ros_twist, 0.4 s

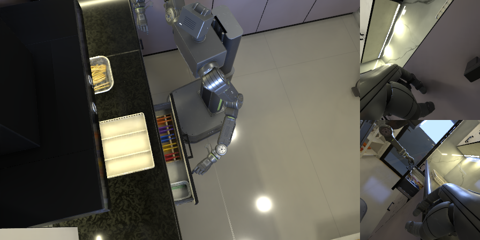R 201 -392 218, 9 33 -94, 25 91 34, 1, tips 19 27 105, 18 52 106, 4 29 64, -7 28 54, -17 30 50. L 318 519 83, 68 20 -71, -68 -20 -70, 4, tips 19 -26 104, 18 -57 107, 5 -29 64, -8 -28 55, -17 -30 49. Base. Camera 507 748 1847, -14 -30 -94, -90 44 -1

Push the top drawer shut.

right_twist: {linear: {x: 0.000, y: 0.000, z: 0.000}, angular: {x: 0.00, y: 0.00, z: 0.00}}
right_gripper: {position: 0.001}
right_thumb: {thumb_x: 0.000, thumb_y: 0.000, thumb_z: 0.000}
right_index: {index_x: 0.000, index_y: 0.000, index_z: 0.000}
right_middle: {middle_x: 0.000, middle_y: 0.000, middle_z: 0.000}
right_ring: {ring_x: 0.000, ring_y: 0.000, ring_z: 0.000}
right_little: {little_x: 0.000, little_y: 0.000, little_z: 0.000}
left_twist: {linear: {x: 0.173, y: -0.039, z: -0.006}, angular: {x: 0.00, y: 0.00, z: 0.00}}
left_gripper: {position: 0.007}
left_thumb: {thumb_x: 0.000, thumb_y: 0.000, thumb_z: 0.000}
left_index: {index_x: 0.000, index_y: 0.000, index_z: 0.000}
left_middle: {middle_x: 0.000, middle_y: 0.000, middle_z: 0.000}
left_ring: {ring_x: 0.000, ring_y: 0.000, ring_z: 0.000}
left_little: {little_x: 0.000, little_y: 0.000, little_z: 0.000}
cmd_vel: {linear: {x: 0.000, y: 0.000}, angular: {z: 0.000}}
